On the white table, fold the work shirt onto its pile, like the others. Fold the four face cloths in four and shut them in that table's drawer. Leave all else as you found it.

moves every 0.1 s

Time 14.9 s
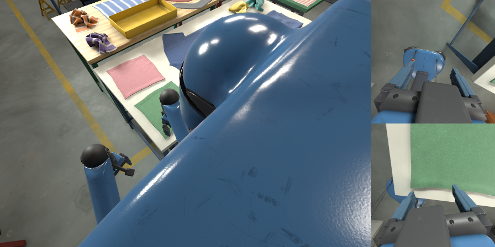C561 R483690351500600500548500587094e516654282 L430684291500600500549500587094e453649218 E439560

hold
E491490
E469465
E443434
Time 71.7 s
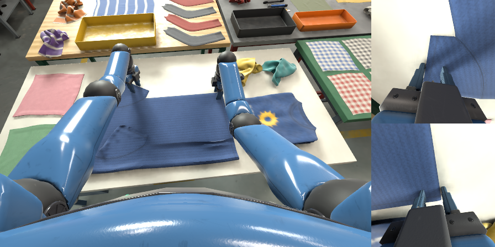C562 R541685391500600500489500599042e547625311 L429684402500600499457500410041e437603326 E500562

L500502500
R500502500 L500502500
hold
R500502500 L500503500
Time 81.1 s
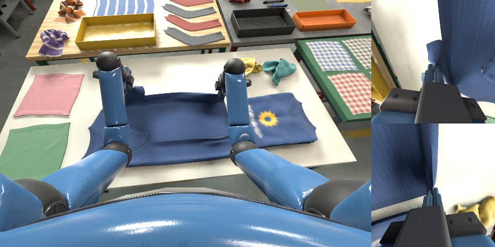C562 R542674382497598522490478597005e549640293 L431659382497594533482532407005e440640292 E500562

R501496487507500500500 L503491471507490497495
R501496487507500500500 L503492471507489496500
R501496487507500501500 L503493470507489496500
R502497486507500501500 L503495470506489496500
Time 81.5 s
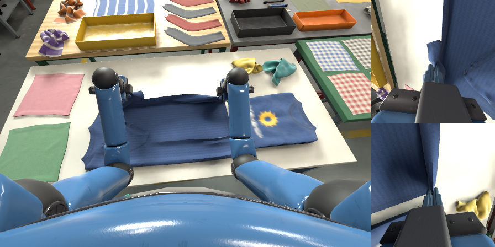C562 R543672376496595532490468594005e550645283 L432656369496590543499543410004e442647277 E500562

R502499486507500501500 L503497470506489496500
R502500486507500501500 L503499470506489497500
R501500486507500501500 L503501470506489499500
R501501487507500500500 L503503470505488500500
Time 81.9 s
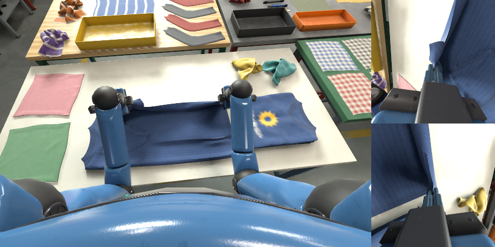C562 R544671369495590544490456589005e551649271 L434655354490585552518552417003e444652261 E500562

R501502487507500500500 L503505469505488500500
R501502486507500501500 L503507470505489500500
R502503486507500501500 L503508471505489500500
R502504487506500501500 L503510471504489500500
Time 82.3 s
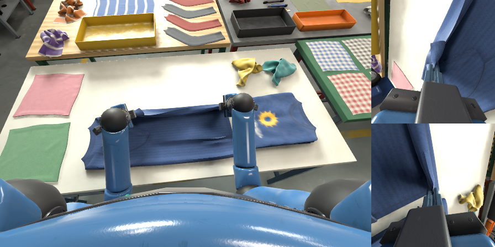C562 R544673363494585553491447584005e552652259 L435658340481581555532558426003e445653242 E500562

R501505487506500501500 L503513471503489499500
R501507488506500500500 L503517473502490499500
R501509488505500500500 L502520475502490499500
R501509490505500501500 L502522478502491499500
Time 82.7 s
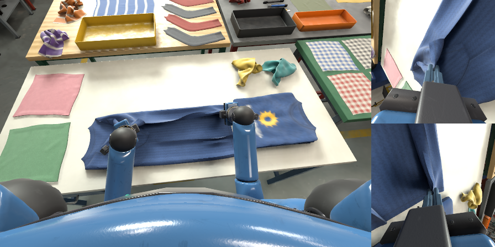C562 R545676358494580559491440580005e552653248 L437666328473579555544560434003e442651225 E500562

R501509492504500501500 L502523481501493500500
R501511493503500500500 L502525485501494500500
R501513494502500500500 L502529488501495500500
R500512496502500500500 L501527491501497500500
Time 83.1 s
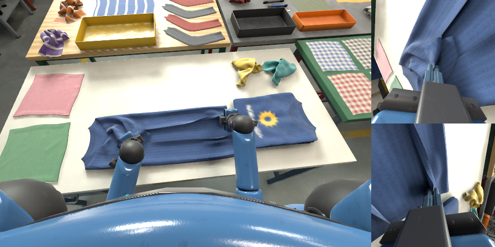C562 R545680355493578562492437577005e553653241 L437677323469579553549561439003e438648215 E500562

R500509498 L500521494501498500500
R500506498501500500500 L500512497
L500505499500499500500
hold
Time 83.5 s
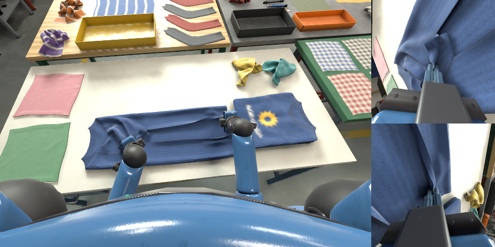C562 R545683355493576564492436576005e553653239 L437682321467578554551563441003e436647213 E500562

hold
L500502500499500500500
R500501500499500500500 L500502499
R500500500497500500500 L500500498498498497500
R500499500495500499500 L500498497496496494500
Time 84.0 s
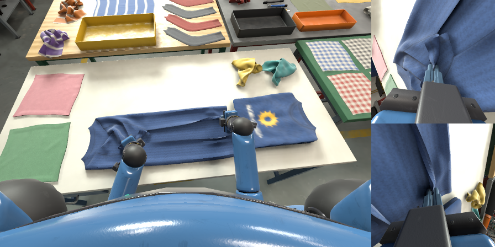C562 R545683354493578562492438578005e553653239 L438682321468579552553560441003e437647213 E500562

R500497500493500499500 L499496496494495492500
R500496500491500499514 L499495495493494491514
R500496499490500499505 L499496495492496491506
R500498498488500499519 L498497495490499492520
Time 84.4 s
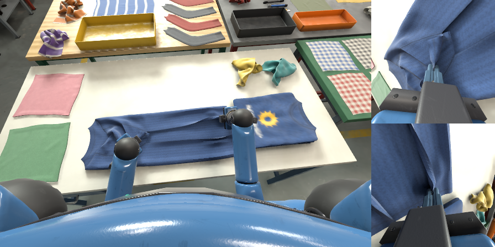C562 R545681354495585552491447585005e553653246 L437681319475587542563548439003e441649217 E500562

R500498497487500499500 L498498495489502494500
R501499497487500499513 L498499494488505496514
R501501496488500499500 L498500493489508497500
R501501495489500499524 L497501493491511498526
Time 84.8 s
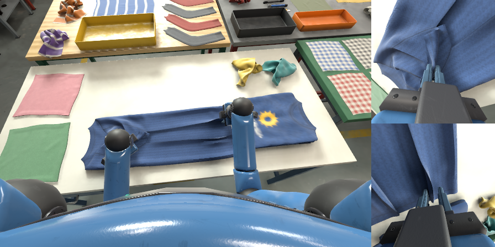C562 R546681352496594533490467594034e552653256 L436680315485595527560530426009e444651224 E500562

R500501492489500499500 L497501490492512498500
R501502490489500498504 L497501488492512498531
R501502489490500498500 L497501487492512498500
R501501488491500499500 L497500486493511498514
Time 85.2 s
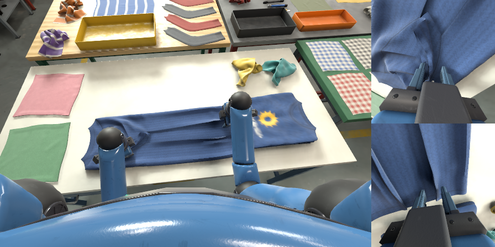C562 R546682348499598518489482598040e552652262 L435681310492598517545519413041e447651226 E500562

R501500486493500500500 L497500484495510498500
R502499484496500500503 L498500483496509498500
R502499481498500500500 L498499481496508499500
R502498481498500500500 L498499480496508499500
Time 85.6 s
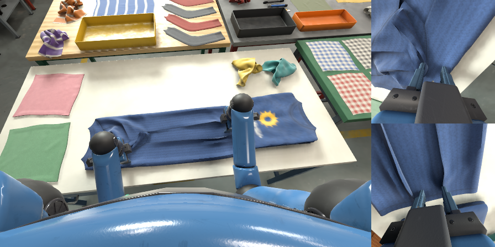C562 R547682340499599512489488599043e552652260 L434681302497599512533512406041e449650222 E500562

R502498483498500500500 L498499483497506499500
R501499488498500500500 L499499488498504499506
R501500494
R500500499500500500504 L500500499
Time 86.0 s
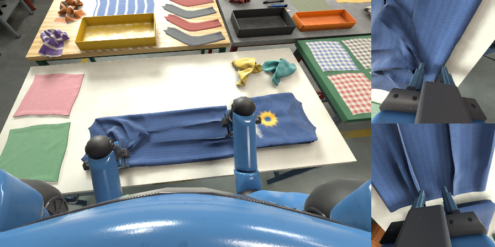C562 R547682336499599510489490599043e552653256 L433680298499600510528510405041e451649219 E500562

R500500500
L500500500500500500506
L500500500500500500497
R500499500500500500497
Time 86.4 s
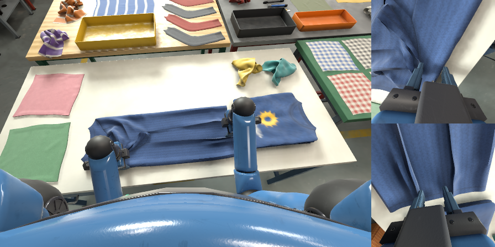C562 R547682336499599510489490599047e552653256 L433680298499600510528509405047e451649219 E500562

hold
L500500500500500500507
R500500500500500500507
hold
L500499500
R500497500e500497501 L500496500e500497500
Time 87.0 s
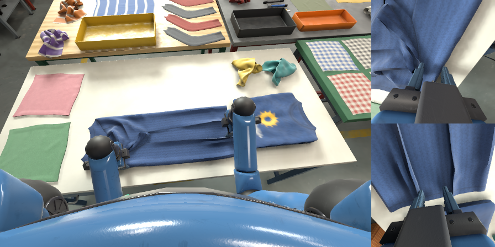C562 R547681336499599510489490599044e552653256 L433680298499600509528509405044e451649219 E500562

R500491500e500491501 L500490500e500491500
R500484500e500484501 L500484500e500484500
R500478500e500480502 L500478500e500481501
R500475500e500479503 L500475500e500480502
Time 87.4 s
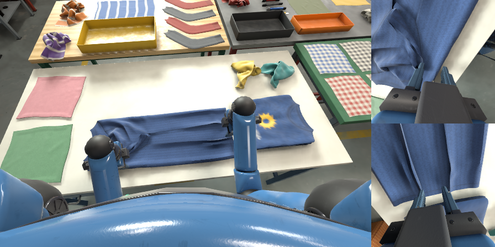C562 R547681336499599510489490599044e552653256 L433679298499600510528510405044e450649220 E500562

R500476500e500479502 L500476500e500480502
R500479500e500480501 L500479500e500480500
R500481500e500480500 L500481500e500480500
R500481499e500480500 L500481500e500480499
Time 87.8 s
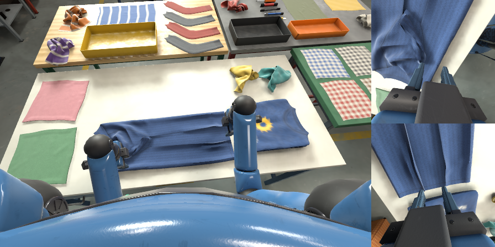C562 R547680336499599510489490599044e552653257 L433679298499600510528509405044e450650220 E500562

R500479499e500480501 L500480500e500480500
R500480500e500480501 L500481499e500480499
R500481500e500480501 L500481500e500480499
R500480500e500480501 L500480500e500480500
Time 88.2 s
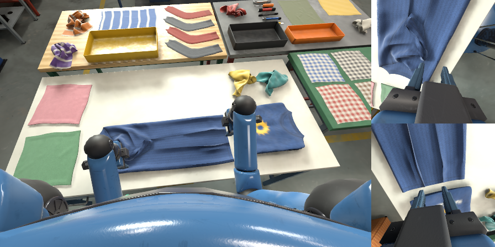C562 R547680336499599510489490599044e552653257 L433679298499600510528509405044e450650220 E500562

R500480500e500480500 L500480500e500480500
R500485500e500480499 L500484500e501479498
R500492500e500485498 L500491500e501484497
hold
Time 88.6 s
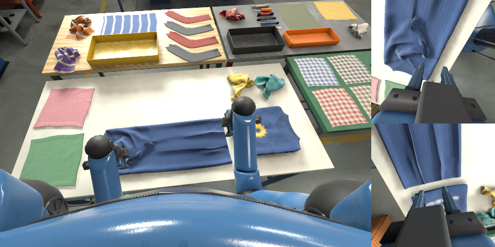C562 R547681336499599510489490599044e552652256 L433680298499600509528509405044e451649219 E500562

hold
R500499500
hold
hold
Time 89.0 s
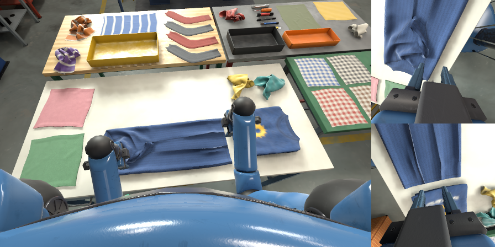C562 R547682336499599510489490599044e552653256 L433680298499600509528509405044e451649219 E500562

L498504503499502500500
L496510506499503500505
L494516509498504500500
L492520511497505500503
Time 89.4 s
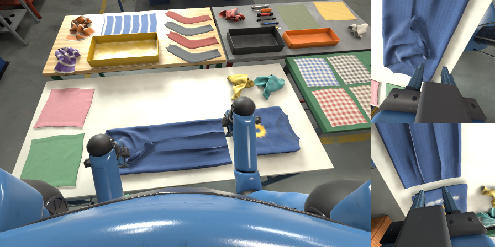C562 R547682336499599510489490599044e552653256 L432685301499600507524507403048e450650222 E500562

L492522512497506500500
L492523511497506500500
L493523510497506500500
L494523509497506500500
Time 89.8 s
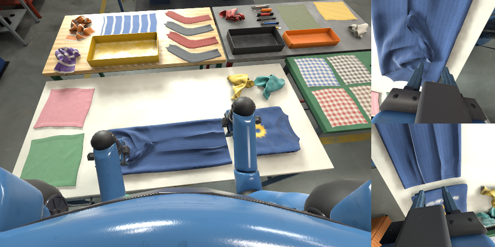C562 R547682336499599510489490599044e552653256 L428695306500600502515502401047e449652229 E500562

L494523508498504500500
L494523507499502500500
L495519506
L497513503500500501506
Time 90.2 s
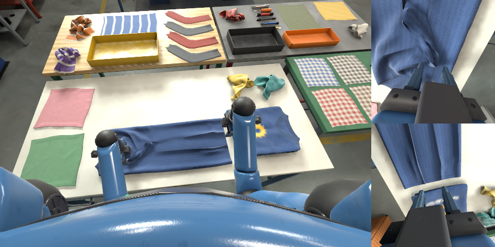C562 R547682336499599510489490599044e552653256 L426705309500600500511500401047e449652233 E500562

L499507501
hold
hold
L500499500500500500497
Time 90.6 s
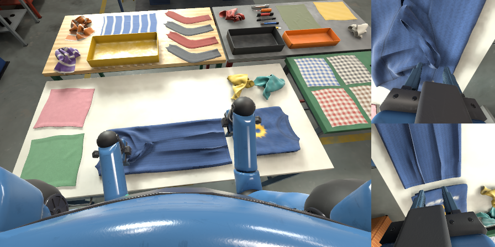C562 R547682336499599510489490599044e552653256 L426707309500600500511500401053e448652233 E500562

hold
hold
L500500500500500500507
hold
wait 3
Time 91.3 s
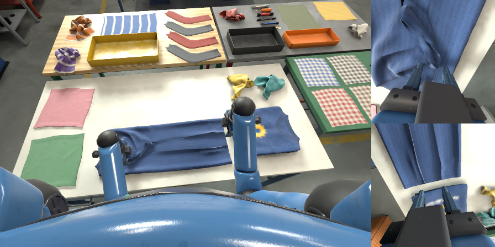C562 R547682336499599510489490599044e552653256 L426707309500600500511500401050e448652233 E500562

L500499500
L500499501
hold
hold
hold
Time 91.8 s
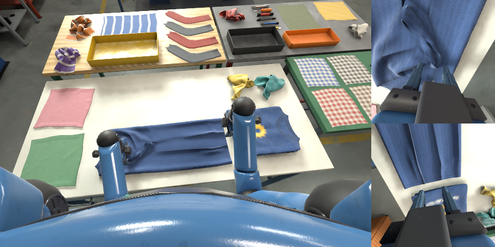C562 R547682336499599510489490599044e552653256 L426707310500600500511500401050e448652233 E500562

L500503500500500500497
L500506500500500500491
L500510500
L500512500501500499496
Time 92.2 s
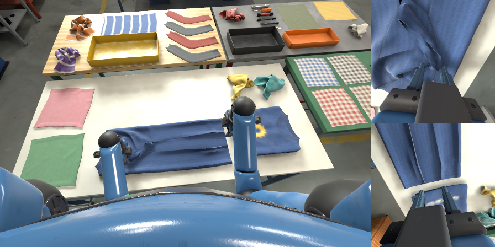C562 R547682336499599510489490599044e552653256 L426711310500600500511500401038e448652233 E500562

L501511499
L501507499
L501504500
L500501500
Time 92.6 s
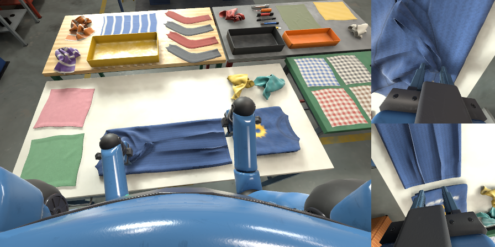C562 R547682336499599510489490599044e552653256 L426714310501600500511500401038e448652233 E500562

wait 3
L500500500500500500490
L500500500500500500490
L500500500500500500490
hold
hold
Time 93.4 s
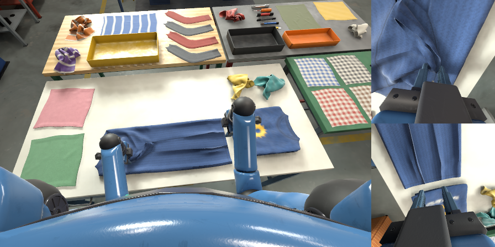C562 R547682336499599510489490599044e552653256 L426714310501600500511500401028e448652233 E500562

L500500500500500500490
L500500500500500500490
L500499500500500500490
hold
L500500500500500500491
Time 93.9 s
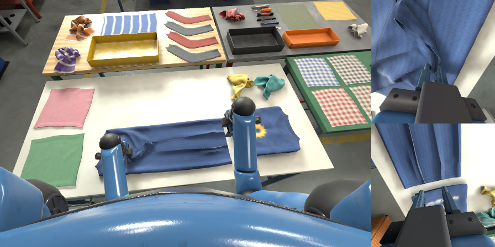C562 R547682336499599510489490599044e552653256 L426713310501600500511500401018e448652233 E500562

L500500500500501500491
L500500500500501500491
hold
L500500500500499500495
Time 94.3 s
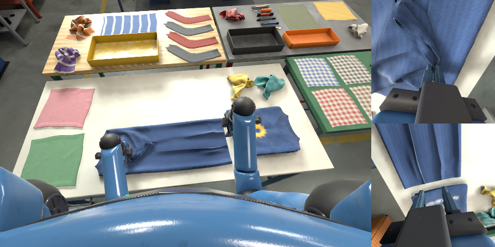C562 R547682336499599510489490599044e552653256 L426714310501600500510500401009e448652233 E500562

L500500500500499500495
L500500500500500500495
hold
hold
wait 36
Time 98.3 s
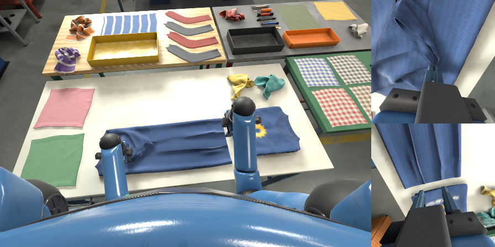C562 R547682336499599510489490599044e552653256 L426714310501600500511500401002e448652233 E500562

L500498498502500503500
L501496495504500505500
L501496492506500507500
L501496491508500508500
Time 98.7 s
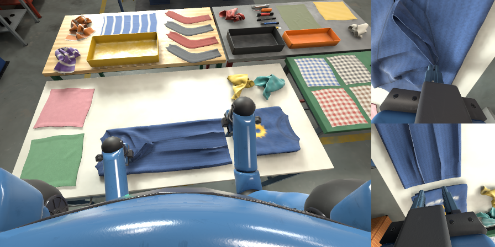C562 R547682336499599510489490599044e552653256 L426712308494600506511507401002e449651227 E500562

L502498489509500509500
L502501489509500508500
L501503491507500506500
L501503493505500504500
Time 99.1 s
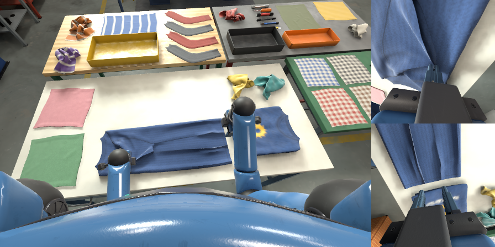C562 R547682336499599510489490599044e552653256 L427712304483597517509519402002e450648214 E500562

hold
L500500499
hold
L500500499
hold
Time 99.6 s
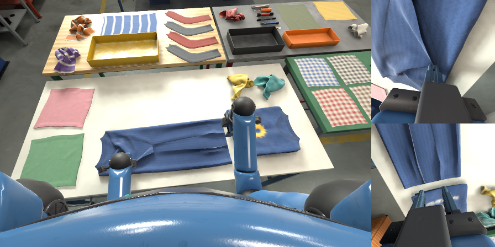C562 R547682336499599510489490599044e552653256 L427713302481596520509522403002e450647212 E500562

hold
L500500500500500501509
L500500500500500501529
L500499499
L501498497500499499538
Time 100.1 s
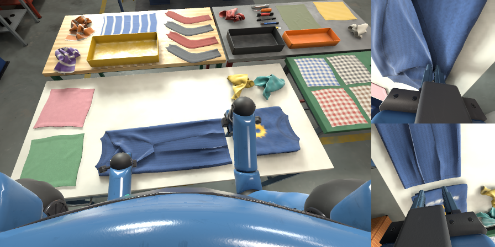C562 R547682336499599510489490599044e552653256 L427713302480596520508522403016e449647212 E500562

L505495492499496498500
L510491489498493498500
L513490493499492497500
L514489499501491496500
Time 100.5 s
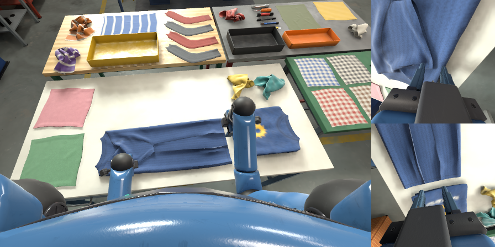C562 R547682336499599510489490599044e552653256 L431710299481597517518520404040e447646209 E500562

L514488502501490496500
L515488503501489497500
L517487504501489496505
L519486505501490496503
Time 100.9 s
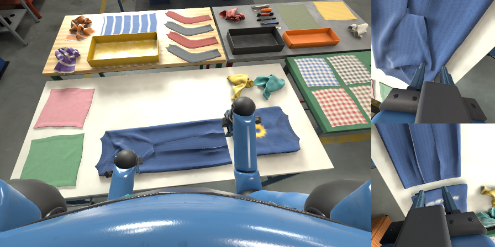C562 R547682336499599510489490599044e552653256 L438704300484597516535521409040e443647211 E500562

L520486507501490496500
L521485509502490496500
L522484511502490496500
L523484512501490496500
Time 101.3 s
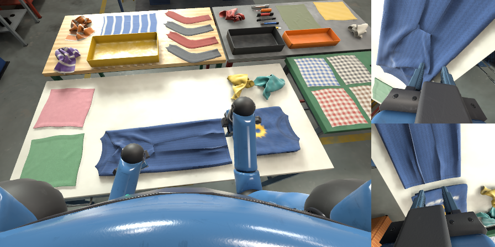C562 R547682336499599510489490599044e552653256 L446698303487598517548521415043e439648216 E500562

L519487511500492497500
L514491509500495498500
L507495505
L502498501500499499500
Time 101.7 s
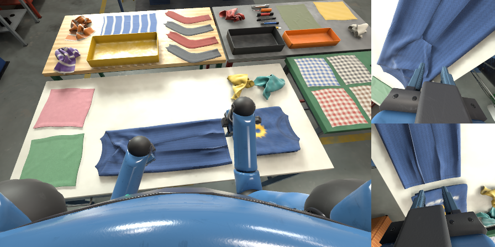C562 R547682336499599510489490599044e552653256 L453693308488598516557520421043e438650223 E500562

hold
hold
B501500499
B501500494
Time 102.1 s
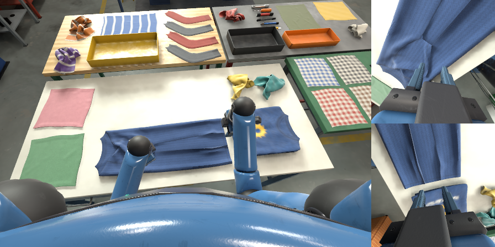C562 R547681336499599510489490599044e552653256 L453693308489598516558519421043e439650223 E500562

B501499485
B501497475
B502496465
B502495455
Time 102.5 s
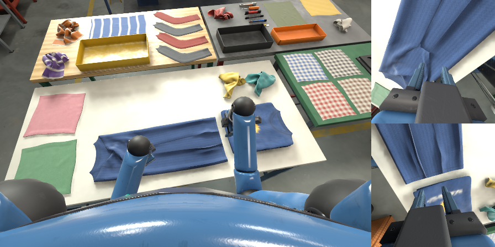C562 R548681336499599510489490599044e553653255 L454693308489598516558519421043e439650224 E500562

B502494447
B502493440
B503493434
B503492429
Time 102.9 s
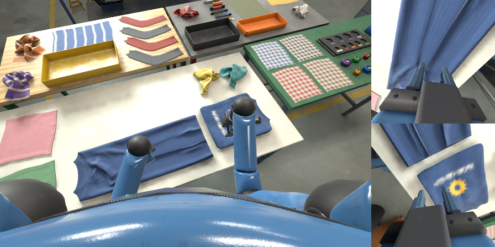C562 R547682336499599510489490599044e553653255 L453693308489598516558519421043e439650225 E500562

B503492425
B503492423
B503492423
B503491424
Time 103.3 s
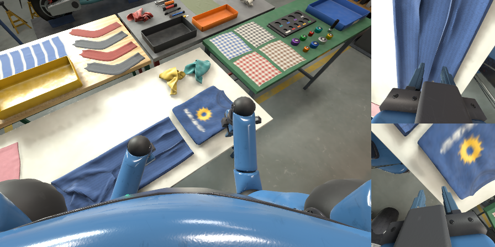C562 R547682336499599510489490599044e553653254 L453693308489598516558519421043e439650225 E500562

B503492427
B503493431
B503493437
B503493444
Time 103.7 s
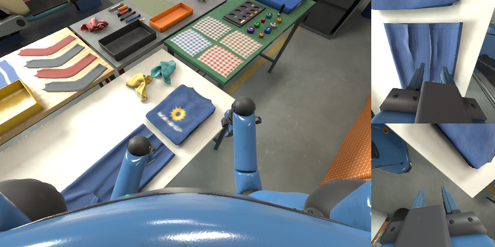C562 R547682336498599510489490599044e552653256 L453693308489598516558519421043e438650223 E500562

B502495451
B502496460
B501497469
B501498480
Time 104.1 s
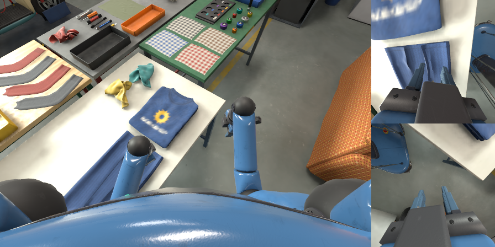C562 R547682336498599510489490599044e552653256 L453693308489598516558519421043e438650223 E500562

B501499490
hold
hold
hold
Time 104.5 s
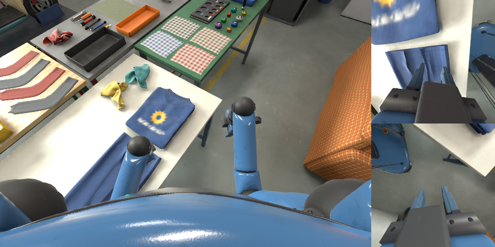C562 R547682336499599510489490599044e552653256 L453693308489598516558519421043e439650223 E500562

hold
R496500497500501500500 L497500502500497500500
R491500494500503500500 L493500504500493499500
R486500492499504500500 L489500507500489498500
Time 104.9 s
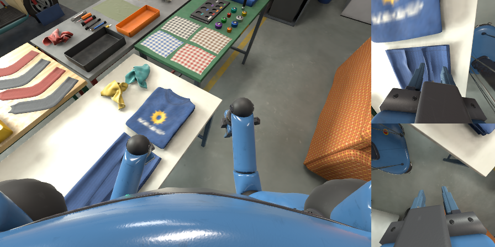C562 R546682335499599510491490599044e552653255 L452693309489598516561519423043e439651224 E500562

R483501490499505500500 L487500509500486498500
R481501489499505500500 L486500509500485499500
R480501489499505501500 L486500509500485499500
R480501490499505501500 L486500509500485498500
